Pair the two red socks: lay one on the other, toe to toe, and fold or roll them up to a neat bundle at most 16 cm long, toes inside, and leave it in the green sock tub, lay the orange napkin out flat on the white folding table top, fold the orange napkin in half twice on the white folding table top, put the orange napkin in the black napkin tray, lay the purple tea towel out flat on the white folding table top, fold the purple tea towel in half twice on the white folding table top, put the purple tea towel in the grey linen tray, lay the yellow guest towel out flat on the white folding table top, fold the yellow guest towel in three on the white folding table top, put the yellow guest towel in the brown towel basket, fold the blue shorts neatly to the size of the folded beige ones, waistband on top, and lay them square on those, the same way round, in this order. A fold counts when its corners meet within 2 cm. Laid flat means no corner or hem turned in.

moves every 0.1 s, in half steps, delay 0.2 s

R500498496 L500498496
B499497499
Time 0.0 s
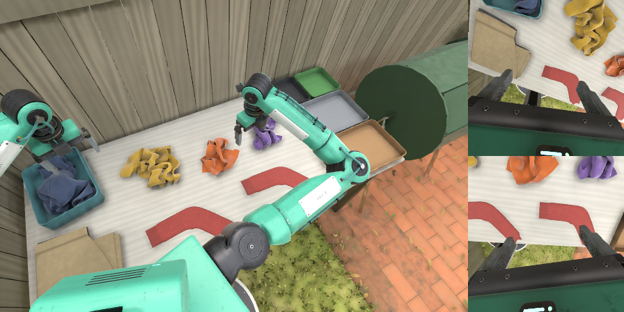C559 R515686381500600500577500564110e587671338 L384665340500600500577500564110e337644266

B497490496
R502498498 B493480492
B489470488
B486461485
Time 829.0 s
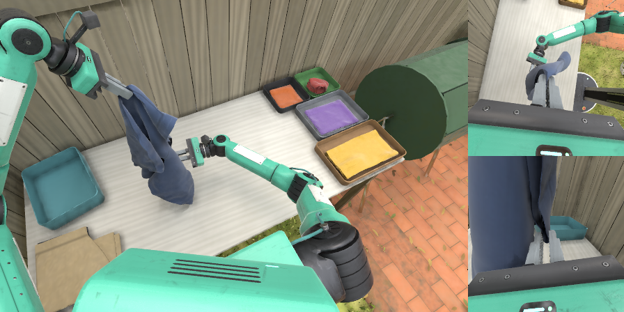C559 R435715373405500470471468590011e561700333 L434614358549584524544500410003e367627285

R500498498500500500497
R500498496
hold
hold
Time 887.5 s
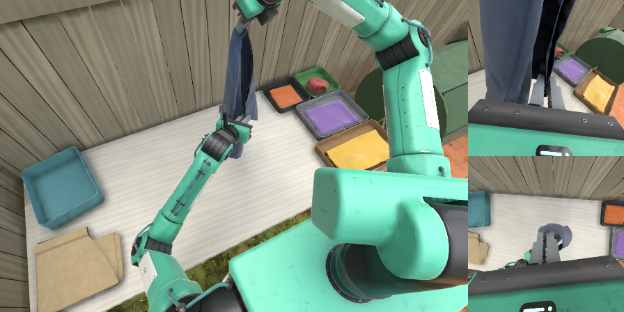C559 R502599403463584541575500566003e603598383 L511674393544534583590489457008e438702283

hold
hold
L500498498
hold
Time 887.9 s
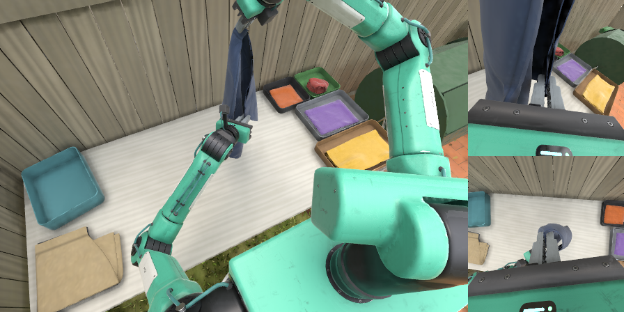C559 R502599403463584541575500566003e603598383 L511674393544534583590489457006e438702283

hold
hold
hold
hold
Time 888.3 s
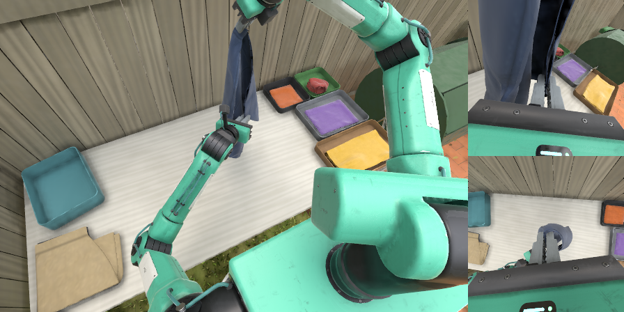C559 R502599403463584541575500566003e603598383 L511674393544534583590489457006e438702283

hold
hold
hold
hold
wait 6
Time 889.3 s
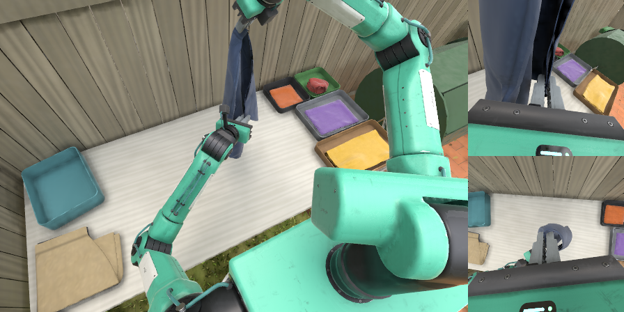C559 R502599403463584541575500566003e603598383 L511674393544534583590489457006e438702283

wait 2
R502492502500508498500 L486492498498502504500
R504488508498516496500 L472486499496506508500
R506486512496520496500 L460484497492508512500
R506488512494522496500 L454484491490508514500
R510490516494526496500 L448480489490508516500
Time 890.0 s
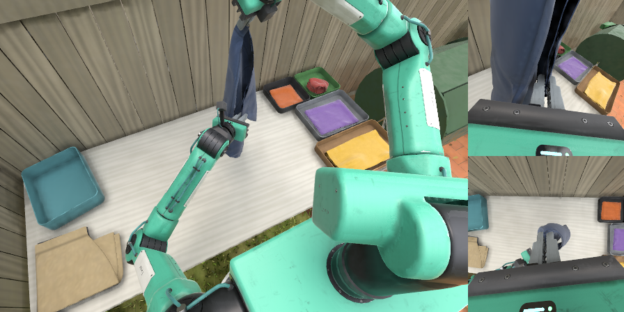C559 R503597404468585542580500561003e601596383 L507673393545538581589491455006e435699284

R512492518494528496500e486472490 L448478489490510518500
R514494520492532496500e490464486 L442478491488512520500
R516496520492532496500e486470488 L440476491486512520500
R512500516492528498500e488478492 L448480491488508516500
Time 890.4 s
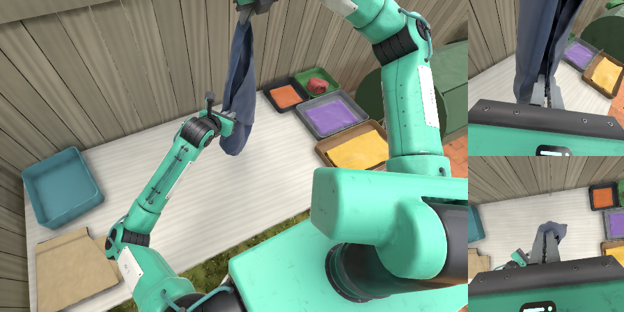C559 R505596409479588542590500544003e598592381 L496669392544550575586499450006e424689286

R510502514494522500500e492478490 L458482493490506514500
R508502510494520500500e490484492 L464486493492506512500
R510502510494520500500e486494498 L468484493492508512500
R508504510494518500500e484498500 L466484495492508512500
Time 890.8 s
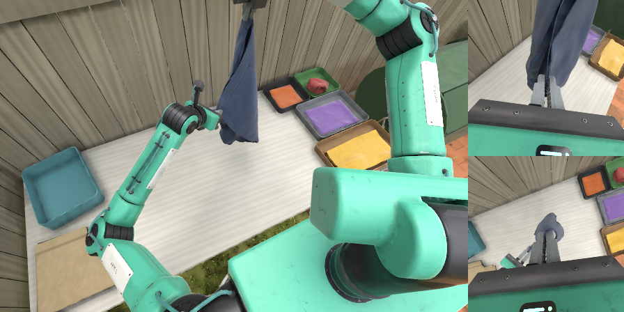C559 R507597413488591540597501526003e597586379 L485665391543561567583504444006e416678287

R506508510494518500500e488494496 L466484497492506512500
R506510510494520500500e490486494 L466484495492506512500
R506508510494520502500e488488496 L464482495492506512500
R506508510494520502500 L464480493492506512500
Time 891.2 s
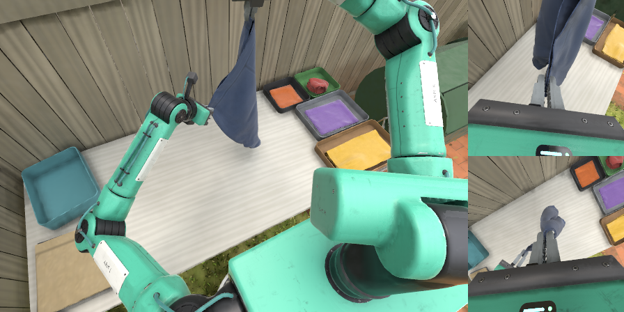C559 R508599416494593537599502512003e596584378 L478662390540568561579507440006e412671288

R506510510494520502500 L464482493492506514500
R506512510494520502500 L464480495492508514500
R506514510494520502500 L466480497492508512500
R504514508494520502500 L468480497492506512500
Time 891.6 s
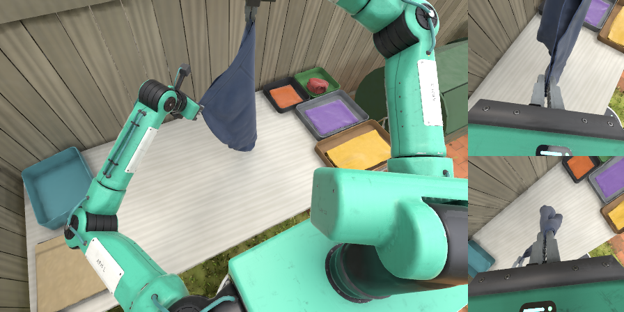C559 R509602419498595533600503497003e594583377 L470659389536575555575510435006e409664289

R504514508494520504500 L468480497492506514500
R504516506494520504500 L468480499492506514500
R504516508492520504500 L470478499492506512500
R502518508492520504500 L470476499492508512500
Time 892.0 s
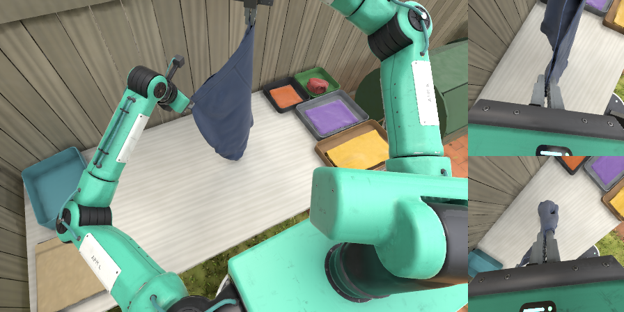C559 R509605422500596528598505482003e592585378 L462655390532582548571513431006e408657291

R500518506494520504500 L470478501492508512500
R500518504494520504500 L472478499492506512500
R502518504494520506500 L472478497492506512500
R502520504494518506500e494510504 L474478499492506512500
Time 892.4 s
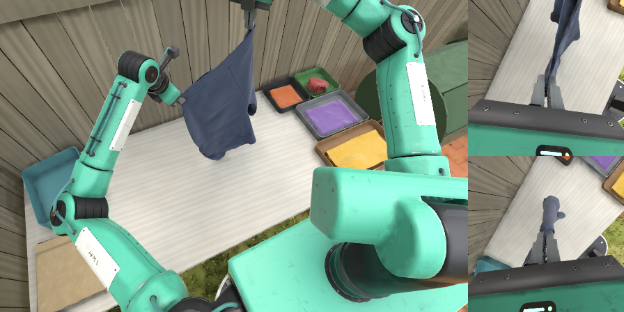C559 R509610424501597522594506467003e591588379 L456651390527587541566514426006e407650294

R500520504496518506500 L474480501494506512500
R500520506496518506500 L474478501494506512500
R500524506494520506500 L472480499492506514500
R498534506492524510500 L468474503490508516500
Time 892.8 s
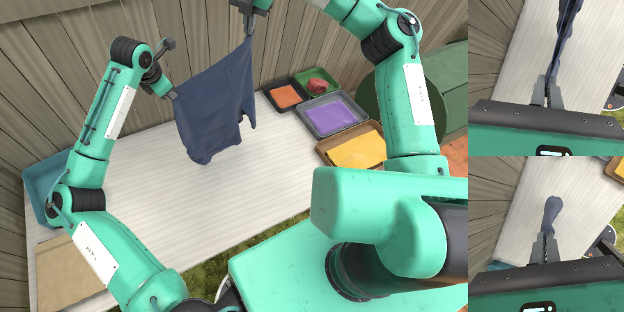C559 R509615425500598518588508454003e591590380 L450647391521591535561515422006e408643296

R496542506492530512500 L464470507488510520500
R494546508492530512500 L466468507488510520500e514438520
R492546506492528512500e492520508 L468470505488510518500e512430514
R490542502492526512500e498528508 L470472503490508516500e512434512
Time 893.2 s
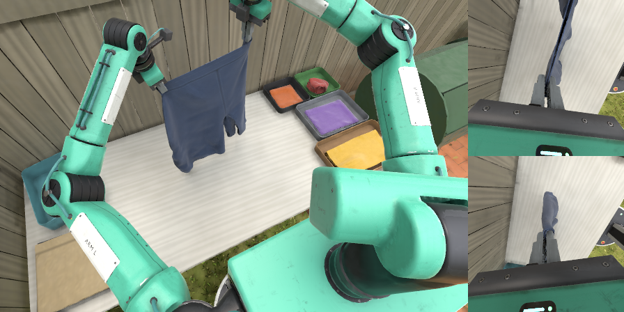C559 R508623427496599512577511438003e591595382 L443642392512596525553515417006e410635300

R490536500496522512500e500532510 L474478503492508516500e514442512
R492536500496520510500e500530510 L478482504492508514500e516458512
R496530500496516508500e500522506 L482488504494506510500
R498516498 L490492502496502506500
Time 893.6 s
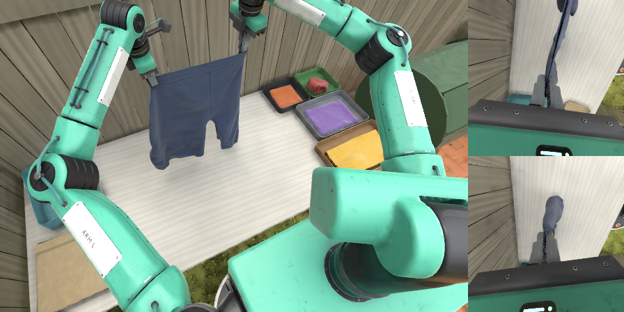C559 R505633428489599508564513424003e593601384 L436637394502599517546514412005e412621302

R500504498
hold
hold
hold
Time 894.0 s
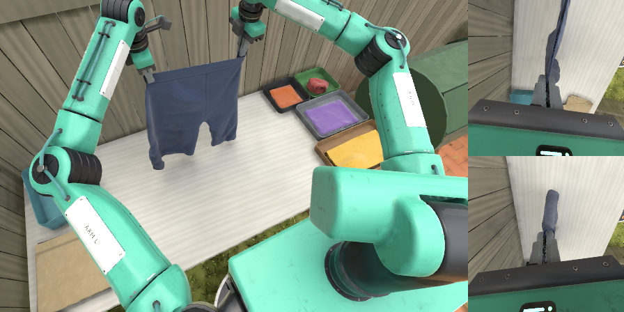C559 R504636429486599507559514420003e594604385 L435636395499599514544513411003e414618304

L500498496
hold
hold
hold
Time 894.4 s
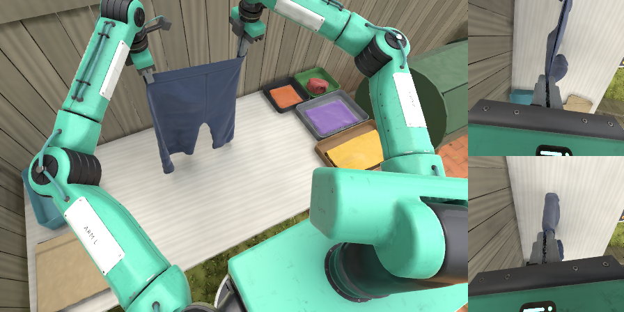C559 R504636429486599507559514420003e594604385 L435636395499599514544513411003e414618304

hold
hold
hold
hold
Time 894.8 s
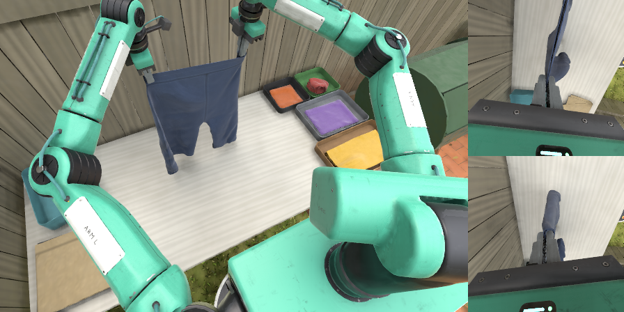C559 R504636429486599507559514420003e594604385 L435636395499599514544513411003e414618304

hold
hold
hold
hold
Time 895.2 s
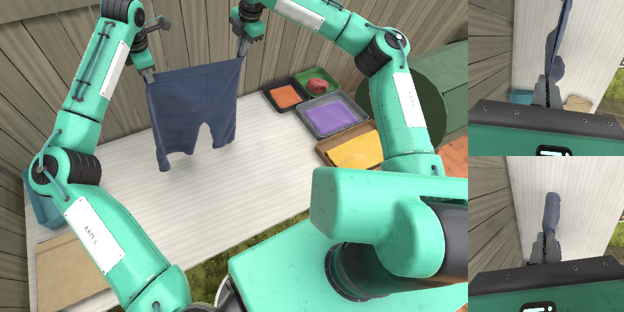C559 R504636429486599507559514420003e594604385 L435636395499599514544513411003e414618304

hold
hold
hold
hold
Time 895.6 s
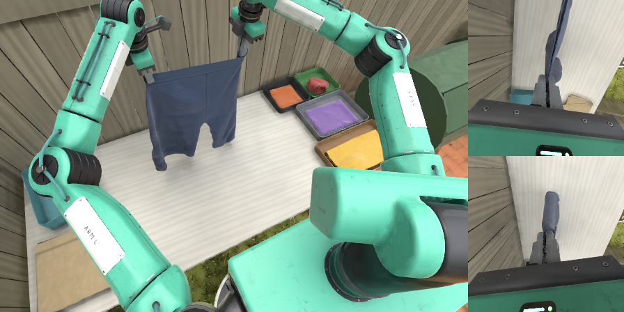C559 R504636429486599507559514420003e594604385 L435636395499599514544513411003e414618304

hold
hold
hold
hold
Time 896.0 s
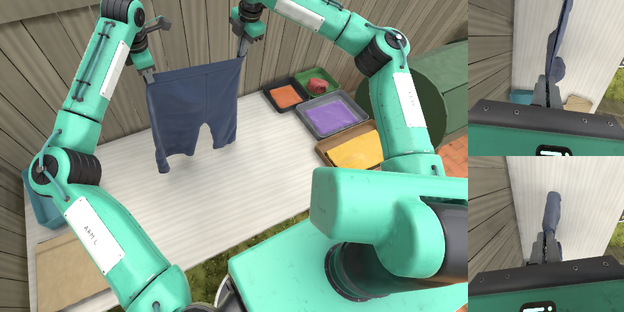C559 R504636429486599507559514420003e594604385 L435636395499599514544513411003e414618304

hold
hold
hold
hold
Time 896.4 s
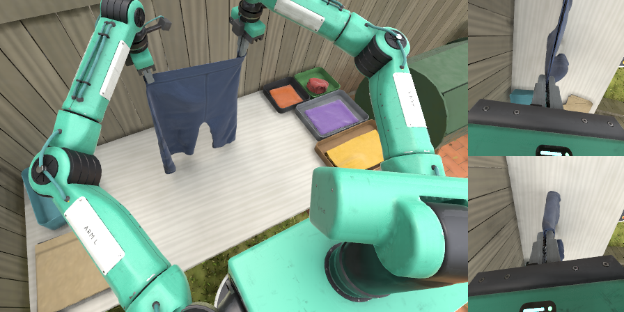C559 R504636429486599507559514420003e594604385 L435636395499599514544513411003e414618304

hold
hold
hold
hold
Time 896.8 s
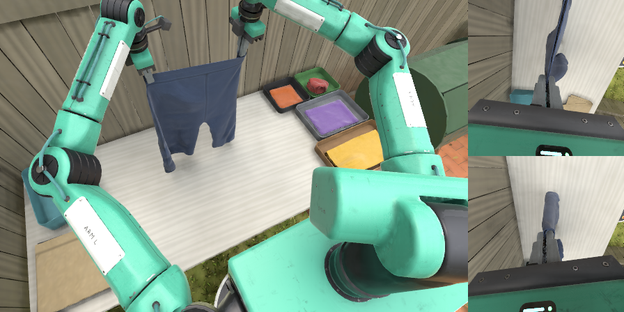C559 R504636429486599507559514420003e594604385 L435636395499599514544513411003e414618304

hold
hold
hold
hold
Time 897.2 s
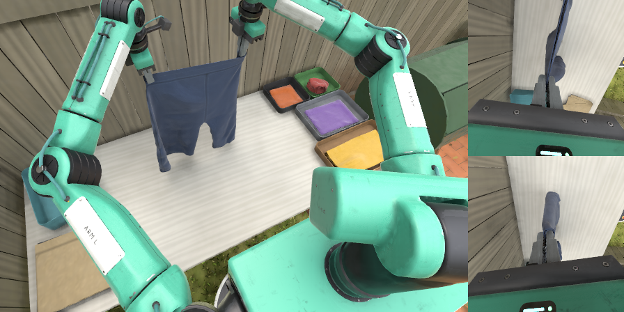C559 R504636429486599507559514420003e594604385 L435636395499599514544513411003e414618304

hold
hold
hold
hold
